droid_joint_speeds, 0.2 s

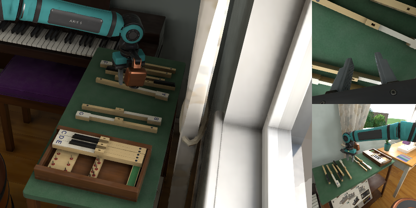R joints -3 14 92 0 74 83, 789 38 92, 0 0 -100, 98 18 0, 41. Camera 578 -1300 1137, 18 74 -65, 98 -17 9

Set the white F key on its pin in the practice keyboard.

[-0.29, 0.17, -0.24, 0.00, 0.04, 0.99, 0.63]
